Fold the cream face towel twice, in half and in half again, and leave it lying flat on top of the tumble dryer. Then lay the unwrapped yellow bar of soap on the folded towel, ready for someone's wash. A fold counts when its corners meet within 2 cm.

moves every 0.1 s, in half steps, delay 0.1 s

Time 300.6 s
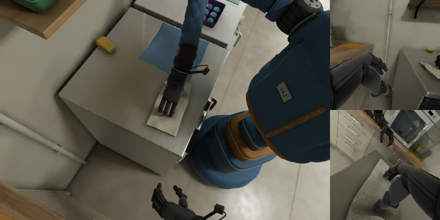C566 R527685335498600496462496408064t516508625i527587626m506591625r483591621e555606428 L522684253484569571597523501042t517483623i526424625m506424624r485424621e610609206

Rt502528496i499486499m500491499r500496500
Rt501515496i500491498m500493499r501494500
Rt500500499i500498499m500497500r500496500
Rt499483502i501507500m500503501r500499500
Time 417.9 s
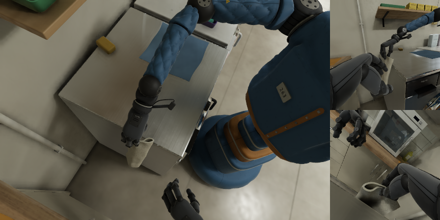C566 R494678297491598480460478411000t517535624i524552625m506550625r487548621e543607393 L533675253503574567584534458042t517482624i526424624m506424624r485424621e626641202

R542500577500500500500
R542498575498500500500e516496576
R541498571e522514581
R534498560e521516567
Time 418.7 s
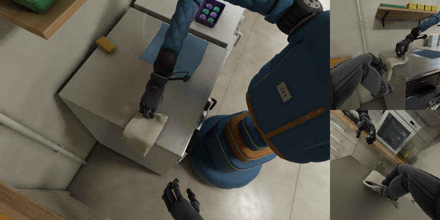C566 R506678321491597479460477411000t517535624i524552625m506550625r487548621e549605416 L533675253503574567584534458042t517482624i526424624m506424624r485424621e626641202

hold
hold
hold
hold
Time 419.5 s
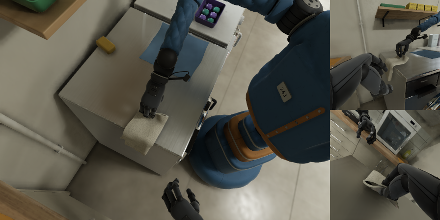C566 R506679321491597479460477411000t517535624i524552625m506550625r487548621e549605416 L533675253503574567584534458042t517482624i526424624m506424624r485424621e626641202

hold
R510498515
R517498532
R518498540
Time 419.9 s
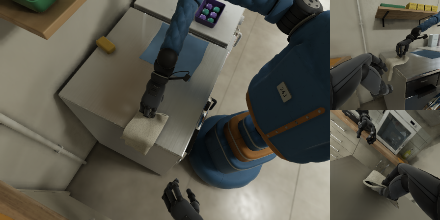C566 R507679323491597479460477411000t517535624i524552625m506550625r487548621e550605420 L533675253503574567584534458042t517482624i526424624m506424624r485424621e626641202

R520498540502500500500
R520498540
R518498540
R520498538
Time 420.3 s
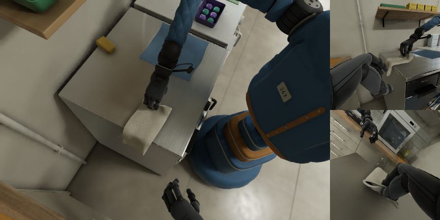C566 R510679332491598480460478411000t517535624i524552625m506550625r487548621e555605428 L533675253503574567584534458042t517482624i526424624m506424624r485424621e626641202

R520496538502500498500
R520496538
R520496538
R520496538
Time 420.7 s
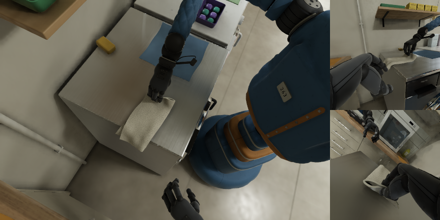C566 R514678340491598481460479411000t517535624i524552625m506550625r487548621e560605435 L533675253503574567584534458042t517482624i526424624m506424624r485424621e626641202

R518496540e522496524
R518496538
R518494538502500500500
R520494538
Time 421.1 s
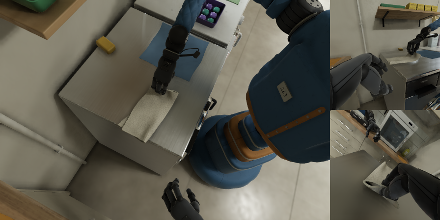C566 R517678348491598481460479411000t517535624i524552625m506550625r487548621e565605440 L533675253503574567584534458042t517482624i526424624m506424624r485424621e626640203

R520494538
R520494538
R518494538502500498500
R518494536
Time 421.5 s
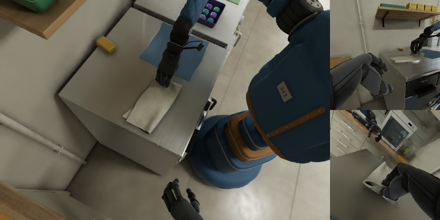C566 R520677357491598482460479411000t517535624i524552625m506550625r487548621e572606447 L533675253503574567584534458042t517482624i526424624m506424624r485424621e626640203

R517494532
R510496519
hold
hold
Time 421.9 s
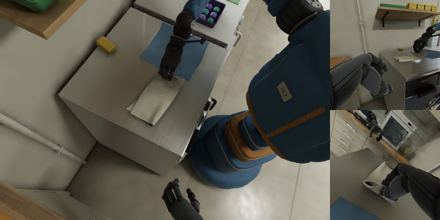C566 R523677363492598482460480411000t517535624i524552625m506550625r487548621e578607452 L533675253503574567584534458042t517482624i526424624m506424624r485424621e626640203

hold
L502496504t500498500r500501500
L499492530488498503500t500493500i500505500m500506500r501506500
L494486558475496505500t500487500i499511500m500511500r501512500
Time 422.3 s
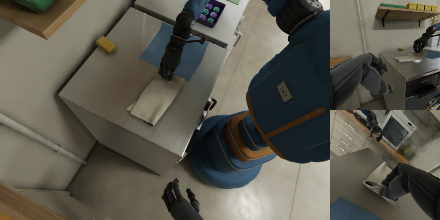C566 R523677363492598482460481411000t517535624i524552625m506550625r487548621e578607452 L533675254503574567584534458042t517482624i526424624m506424624r485424621e626640203

R504496500 L492482578471496509500i499511500m500511500r501511500e474460495
L489482589471498509500t500498499i500501500m500501500r500504500e460450502
L488482593471498507500t501488497i500505499m500503499r500503500e446444514
L488480593469496507500t500499500i500503500m500503500e439440526
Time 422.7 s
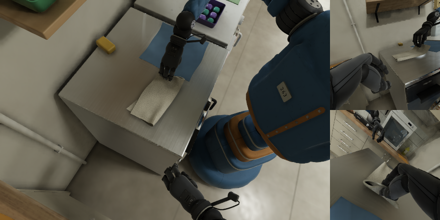C566 R524677363492598482460481411000t517535624i524552625m506550625r487548621e579608452 L530672271497588548583529453022t517471623i525433624m506433624r486435621e618629203

L488482593469496509500t501491498i500506499m500504499e436442537
L486486593471496509500t502483494i499511497m500506498
L482492593471496509500t500502500i500499500m500499500
L480502590469496507500t500497499i500502499m500502500
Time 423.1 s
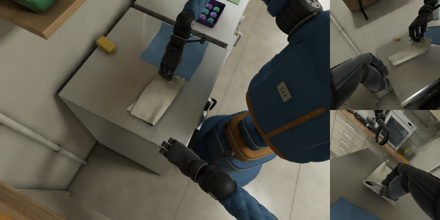C566 R523677363492598482460481411000t517535624i524552625m506550625r487548621e578608452 L526670291491596527583522449000t518457619i525442622m506439623r486437621e604619213

L479510588471496507500t499513504i500495502m500499502
L477518586473496509500m500500501
L476526576483498506500e453508585
L475530562
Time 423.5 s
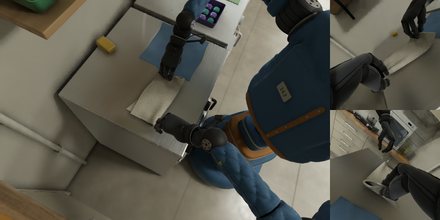C566 R523677363492598482460481411000t517535624i524552625m506550625r487548621e578608452 L521673307486599508584516448012t517466623i525438624m506438624r486437621e594619227

L480530538
L490526521
L497514508
hold
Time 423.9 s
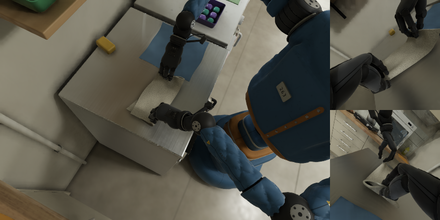C566 R523677363492598482460481411000t517535624i524552625m506550625r487548621e579608452 L516680318485599506583515447015t517469623i525438624m506437624r486437621e589623239

hold
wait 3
L502498496
hold
hold
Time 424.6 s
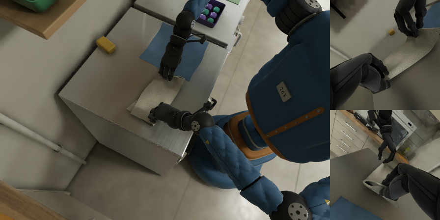C566 R523677363492598482460481411000t517535624i524552625m506550625r487548621e579608452 L516680317485599506583516447015t517469623i525438624m506437624r486437621e589623239

L504496498
hold
L502496498
L500500496507502493500
L498502496516504486500
L496502498520502486500
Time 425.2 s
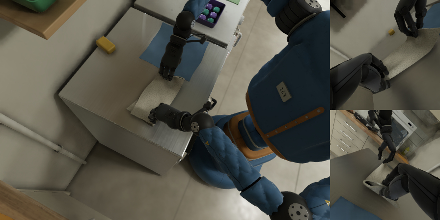C566 R523677363492598482460481411000t517535624i524552625m506550625r487548621e579608452 L516680317489599509583514447015t517469623i525438624m506437624r486437621e589624238

L494504499517502490500
L494504501
L491502505502500498500
L491504507
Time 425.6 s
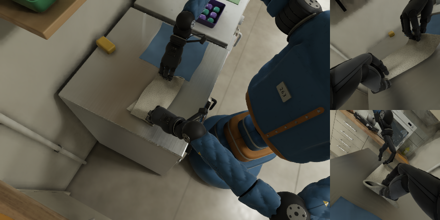C566 R523677363492598482460481411000t517535624i524552625m506550625r487548621e579608452 L514682318496598519584514447016t517469623i525438624m506437624r486437621e589626240

L491504507
L493504507
L493502505
L493502507
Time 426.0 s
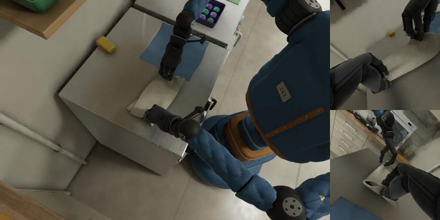C566 R523677363492598482460481411000t517535624i524552625m506550625r487548621e579608452 L512683319496598519584513447015t517469623i525438624m506437624r486437621e588627243

L493500505
hold
L502498500
hold
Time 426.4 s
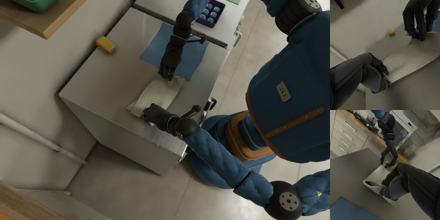C566 R523677363492598482460481411000t517535624i524552625m506550625r487548621e579608452 L510684320496598519584514447015t517469623i525438624m506437624r486437621e588627245

hold
L495494506500496500500t500498500i500502500m500502500r500502500
L489494509500494500500t500495499m500501500r501506500
L485494510t500498500i500501500m500502500r500502500
L485494510t500498500i500502500r500504500
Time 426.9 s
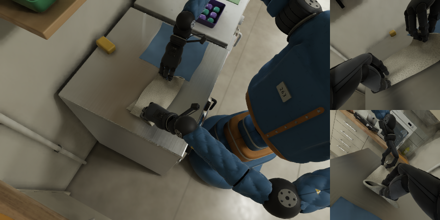C566 R523677363492598482460481411000t517535624i524552625m506550625r487548621e579608452 L508684322496598519585513449011t517467623i525439624m506439624r486440621e587627249

L487496509t501489497i499506498m500504499r500503500
L487496509502498502500t503477491i499513495m500507497r500504500
L489496507t504471486i499516493m500509496r500503500
L491496507500500500500t499508503i500495502m500498501r500499500
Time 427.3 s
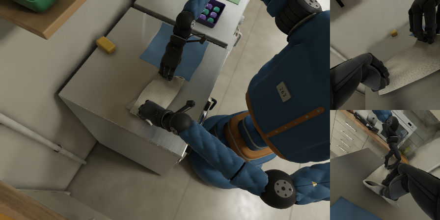C566 R523677363492598482460481411000t517535624i524552625m506550625r487548621e579608452 L504683324495598519586514450000t518455619i524445622m506444623r487444621e586627253

Lt501500501i500502500m500499501r500501500
L500496500t500510505i500497502m500497503r500498500
Lt500500501i500501500m500500501r500502500
Lt499506502i500498501m500499501r500498500
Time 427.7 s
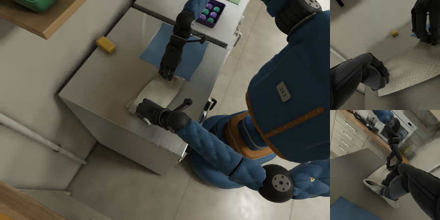C566 R523677363492598482460481411000t517535624i524552625m506550625r487548621e579608452 L503683325496598519586513450000t517458622i524444624m506443624r487444621e586627255

hold
L500498500502498502500
L495498506503494506500e499498510
L491500509503494506500
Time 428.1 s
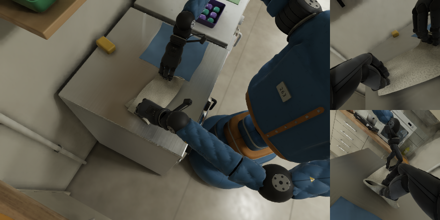C566 R523677363492598482460481411000t517535624i524552625m506550625r487548621e579608452 L502684325494598520586515451004t517463623i524442625m506443625r486442621e586627255

L489498509502496504500
L487500507
L487496509
L487496507
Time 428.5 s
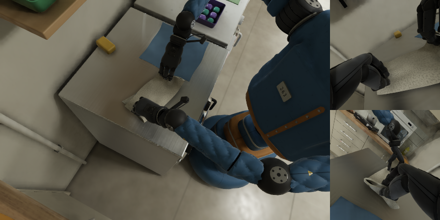C566 R523677363492598482460481411000t517535624i524552625m506550625r487548621e578608452 L499684327492598520587517453005t516464624i524442625m506443625r486442621e586627260

L489496507
L493496505
L498496502
hold
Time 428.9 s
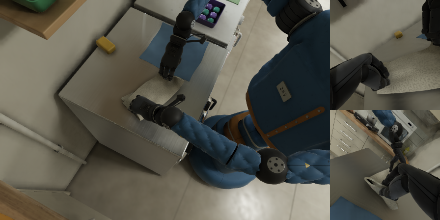C566 R523677363492598482460481411000t517535624i524552625m506550625r487548621e578608452 L496684329492597521587517453005t516464624i524442625m506443625r486442621e586628266

hold
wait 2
L506496499
hold
hold
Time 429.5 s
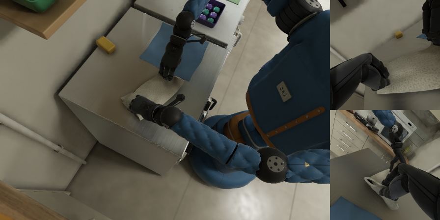C566 R523677363492598482460481411000t517535624i524552625m506550625r487548621e578608452 L496684329491598521587517453005t516464624i524442625m506443625r486442621e586628266

L506496499499506512500
L506498497498512522500
L506500497498508518500
L506502497
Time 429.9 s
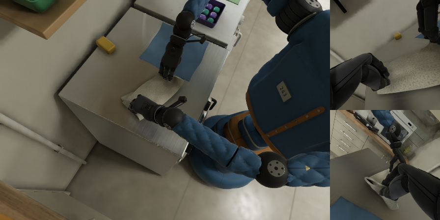C566 R523677363492598482460481411000t517535624i524552625m506550625r487548621e578608452 L496684329483597520582525449005t517464624i524442625m506443625r486442621e586629262

L511500495498498500500
L515498492498494500500
L522498486498492500500t500502500
L526498483500492500500e506510464
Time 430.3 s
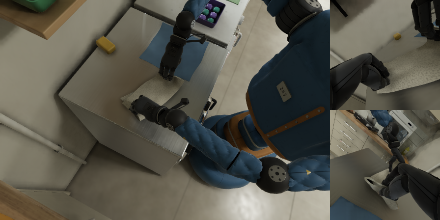C566 R523677363492598482460481411000t517535624i524552625m506550625r487548621e578608452 L498684328481596518583526451004t517463623i524442625m506443625r486442621e586628258

L528498481500492502500e510522463
L530498481498492502500t500502501e514528465
L530496481498492500500e513522471
L528498483498492500500t500502501
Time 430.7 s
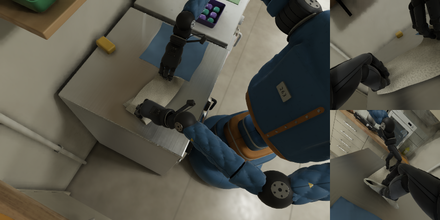C566 R523677363492598482460481411000t517535624i524552625m506550625r487548621e579608452 L503684324479596516586526456005t517464623i524442625m506443625r486442621e589633249

L526498487498492502500
L521500490498494502500
L513500493500496500500t500502500
L506496499
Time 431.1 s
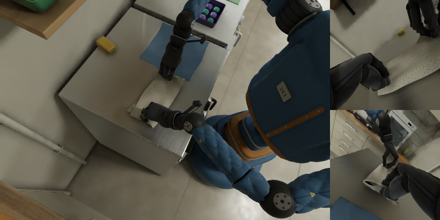C566 R523677363492598482460481411000t517535624i524552625m506550625r487548621e578608452 L507684321477596514588526460005t517464624i524442625m506443625r486442621e591635245

L504484498
L502470500498502500500t499506501i500497500m500497500r500497500
L496470502496506496500t500510500i501492500m500491500r499491500
L487474507495510493500t500513500i501487500m500487500r499489500
